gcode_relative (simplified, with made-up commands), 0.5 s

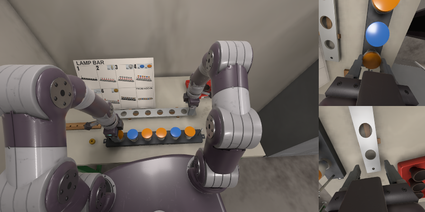R 416 -265 66, 1 0 -100, 99 -14 1, 71. L 315 138 89, 0 0 -100, -99 14 0, 52. Base. Camera 12 -14 739, 55 -10 -83, -19 -98 0

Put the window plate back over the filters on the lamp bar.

T2 G91 G1 X0.1 Y-0.1 Z-0.4 A0.0 B0.0 C0.0 S67.8
